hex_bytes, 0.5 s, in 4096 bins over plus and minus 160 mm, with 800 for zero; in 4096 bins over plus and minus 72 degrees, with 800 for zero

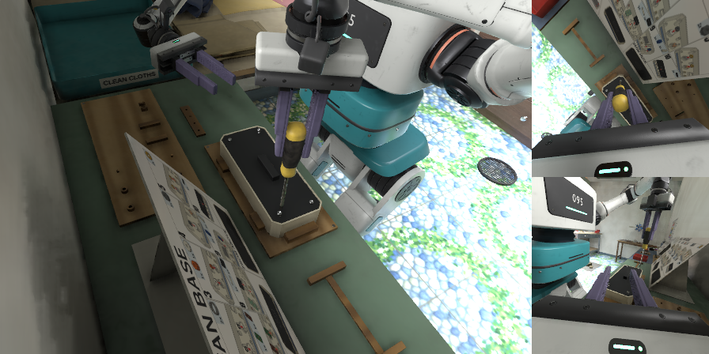R -59 439 668, 74 7 -67, -67 0 -74, 44. L 73 358 389, 1 100 0, -100 1 -1, 29. Base. Camera 583, 7 74 67, 100 -9 0

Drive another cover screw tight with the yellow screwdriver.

800800800800800800A867F180782B800800800FF4800800800
